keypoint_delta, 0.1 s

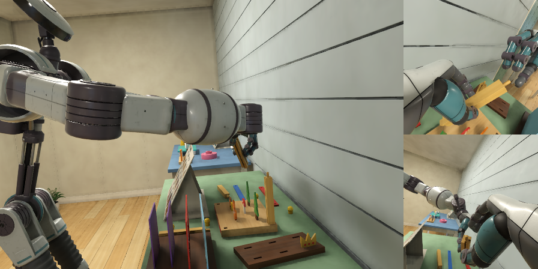R 107 137 1172, -16 68 72, 28 -67 69, 55, tips 22 20 153, 29 96 154, 6 96 154. L 139 220 1278, -28 68 -68, -91 3 40, 18, tips 21 -38 154, 29 -77 154, 6 -77 155. Base. Camera 1252, -1 11 99, 100 9 0

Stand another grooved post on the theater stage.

R498501512499501500502494505t500500500 L501501500511498493485499505t501481495i500512496m500508497 B500500500
